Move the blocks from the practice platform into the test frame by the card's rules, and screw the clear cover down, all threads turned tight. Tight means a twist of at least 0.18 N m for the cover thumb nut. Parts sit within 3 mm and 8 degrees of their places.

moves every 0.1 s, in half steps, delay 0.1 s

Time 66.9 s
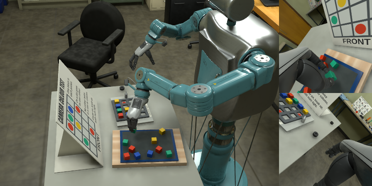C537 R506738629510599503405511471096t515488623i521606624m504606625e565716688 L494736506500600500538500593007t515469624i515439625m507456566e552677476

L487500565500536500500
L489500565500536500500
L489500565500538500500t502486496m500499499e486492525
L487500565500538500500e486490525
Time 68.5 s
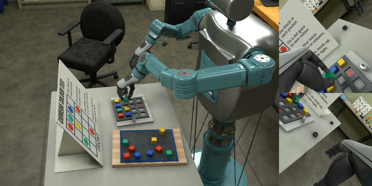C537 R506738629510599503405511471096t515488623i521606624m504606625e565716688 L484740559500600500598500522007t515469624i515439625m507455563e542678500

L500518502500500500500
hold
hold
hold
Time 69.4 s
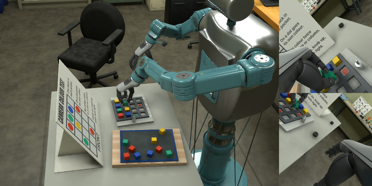C537 R506738629510599503405511471096t515488623i521606624m504606625e565716688 L484746559502600501598498522007t515469624i515439625m507455563e543681501

L500514500
L500508500
hold
hold
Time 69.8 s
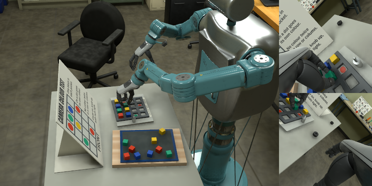C537 R506738629510599503405511471096t515488623i521606624m504606625e565716688 L484748559502600501598498522007t515469624i515439625m507455563e543683501

hold
Lt501493498i501507498
Lt500499500i500501500
Lt500501500i500499500
Lt500501500i500499500
Lt500502500i500498500
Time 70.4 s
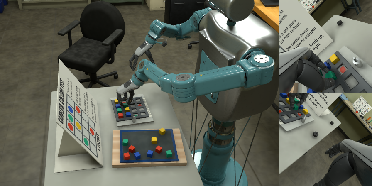C537 R506738629510599503405511471096t515488623i521606624m504606625e565716688 L484748559502600501598498522010t515471624i515437626m507455563e543683501

Lt500503500i500497500
hold
Lt500501500i500497500
hold
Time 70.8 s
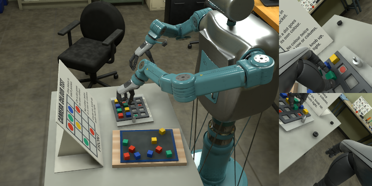C537 R506738629510599503405511471096t515488623i521606624m504606625e565716688 L484748559502600501598498522013t515474624i515436625m507455563e543683501

Lt500499500i499497500
hold
L500500500i499496500
hold
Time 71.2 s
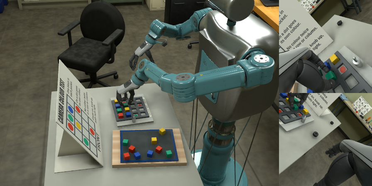C537 R506738629510599503405511471096t515488623i521606624m504606625e565716688 L484748559502600501598498522013t515473624i515435625m507455563e543683501

hold
L500498498i500497501
L500496498
L500490500
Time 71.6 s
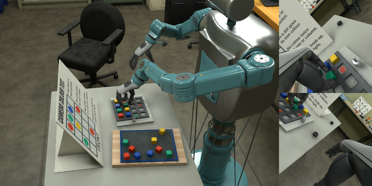C537 R506738629510599503405511471096t515488623i521606624m504606625e565716688 L484748559502600501598498522014t515473624i515433625m507455563e543682501

L500482500
L501466496i500501500m500501503
L502448487500502500500m500501506e501464480
L506448462500508500500m500502507
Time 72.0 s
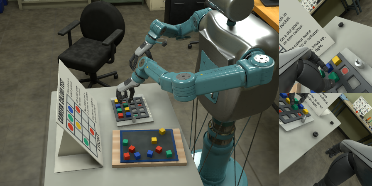C537 R506738629510599503405511471096t515488623i521606624m504606625e565716688 L484742558502600501598498522014t515473624i515432626m507456565e543678499

L510464429500520500500m499500506
L515484402500528500500m499500505
L516494394502532500500m500500502e551486388
L516498394500534500500m500500502e559486394
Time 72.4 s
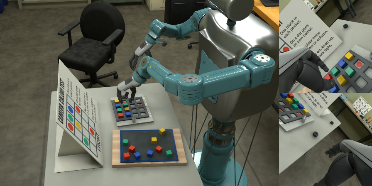C537 R506738628510599503405511470096t515488623i521606624m504606625e565716688 L487736542501600500600499507013t515473624i515433626m506457572e550674479

L516500394500534500500e566488403
L516502392500534500500e568492415
L516498392500534500500e570490425
L516500394500536500500e570492435
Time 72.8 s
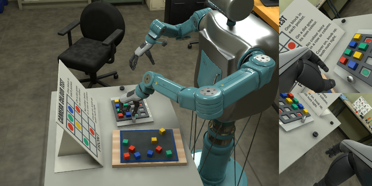C537 R506738629510599503405511471096t515488623i521606624m504606625e565717688 L490736519501600500598499481013t515473624i515433626m506457574e564672460

L516500394500536500500e568494446
L514500396500534500500e560498457
L513500400500532500500e551504467
L511500413500526502500e542508474
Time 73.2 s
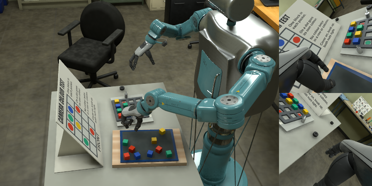C537 R506738629510599503405511471096t515488623i521606624m504606625e565717688 L493735497500600500591500457013t515473624i515433626m506457574e577671450

L512500429500518500500
L509500448498510500500
L504500467498506500500
L503502483
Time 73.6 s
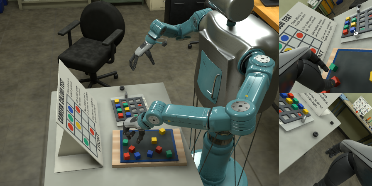C537 R506738629510599503405511471096t515488623i521606624m504606625e564717688 L495735483499600500585501447013t515473624i515433626m506457574e582673448

hold
hold
L500500500
hold
L496506503t500503500i500498500
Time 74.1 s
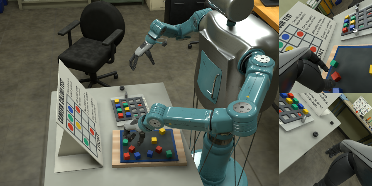C537 R506738629510599503405511471096t515488623i521606624m504606625e564717688 L496735482500600500585500447013t515473624i515433626m506457574e582673448

L489518508
L488530510
L489536508500502500500
L494534503
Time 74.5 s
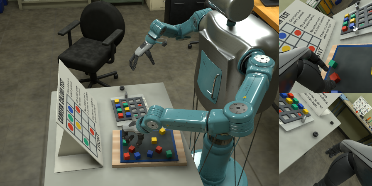C537 R506738629510599503405511471096t515488623i521606624m504606625e564717688 L493741483500600500584500446017t515476625i515431626m506457574e579676449

L498526500
L500518500
hold
hold
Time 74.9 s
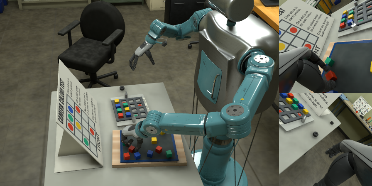C537 R506738629510599503405511471096t515488623i521606624m504606625e564717688 L493745483500600500584500446017t515476625i515431626m506457574e579678450

hold
Lt500494500i500506500
hold
Lt500494500i500506500
Lt500495500i500506500
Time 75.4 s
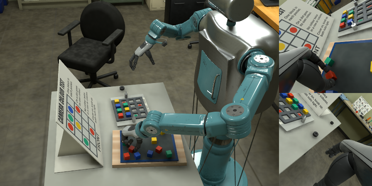C537 R506738629510599503405511471096t515488623i521606624m504606625e564717688 L493745483500600500584500446009t515470625i515436626m506457574e579678450

Lt500500499i500502500
Lt500495498i501507498
Lt501489497i502512496m500500497
Lt501485496i502514495
L500494500m500500497
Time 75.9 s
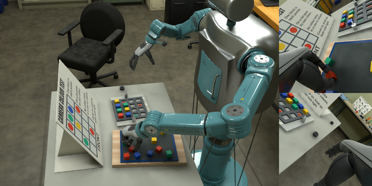C537 R506738629510599503405511471096t515488623i521606624m504606625e564717688 L493745483500600500584500446007t515470624i515439625m506456572e579678450

L500482500t501485495i502514495m500500497
L498466513500498500500m500500497
L496454535500496500500m500500497e490468504
L491460565500488498500e478464512
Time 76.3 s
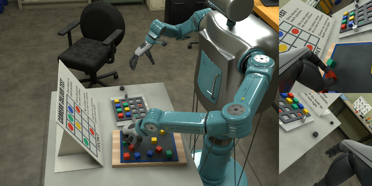C537 R506738628510599503405511471096t515488623i521606624m504606625e565717688 L493740485499600500585500447007t515469624i515439625m506456569e578675450

L486478594500476498500t501486496m500500497e461468523
L485494610500468500500
L484498617500466500500m500500497
L486498616502464500500
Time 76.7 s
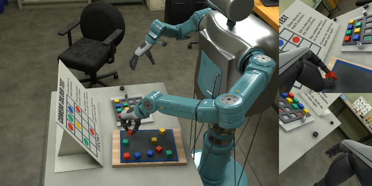C537 R506738629510599503405511471096t515488623i521606624m504606625e564717688 L490736505500600499593500462007t515469624i515439625m507456565e568670457

L486500616502464502500
L485500614500464502500t501485496m500499498e430506577
L483500615500464500500e430504589
L483498615500464500500e434508601
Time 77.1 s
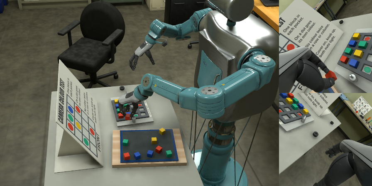C537 R506738628510599503405511471096t515488623i521606624m504606625e564716688 L487736529500600500599500487007t515470624i515439625m507455563e554671472

L486500616500464500500e442512608
L485502614500466502500e449510616
L485502610500468502500e460514621
L488508593500476500500e476534606
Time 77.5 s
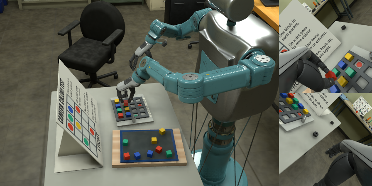C537 R506738629510599503405511471096t515488623i521606624m504606625e564717688 L484736554500600500599500513007t515469624i515439625m507455562e543674497

L492522572500488500500e491556579
L495530543e500556547
L497528519500498502500e504540522
L499520504e503524508
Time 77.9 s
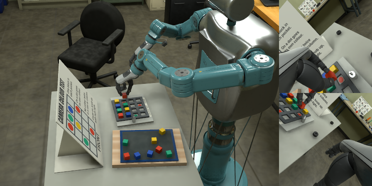C537 R506738629510599503405511471096t515488623i521606624m504606625e565717688 L482740567501600500598499522007t515469624i515439625m507455562e542684509

hold
hold
L500500500
hold
L500504500
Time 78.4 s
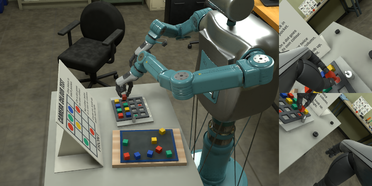C537 R506738629510599503405511471096t515488623i521606624m504606625e565716688 L482742567500600500598500522007t515469624i515439625m507455562e542685509

L498512500500498500500e503516504
L498518500e505524505
L500522500500498500500e505526505
L500520500e505520505
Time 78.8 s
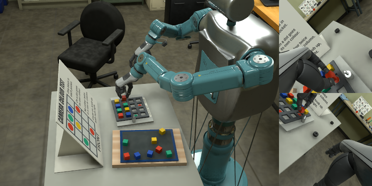C537 R506738629510599503405511471096t515488623i521606624m504606625e565717688 L482745567500600500597500523007t515469624i515439625m507455562e543689510

L500518500
L498510500t502485496
L500506500
hold
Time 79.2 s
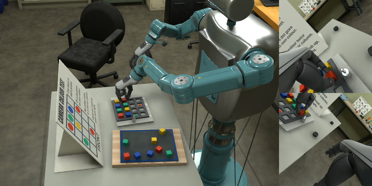C537 R506738629510599503405511471096t515488623i521606624m504606625e565716688 L482748567500600500597500523007t515469624i515439625m507455562e544691510

hold
Lt502489497i502510497
Lt501496499i501504499
Lt500501500i500499500
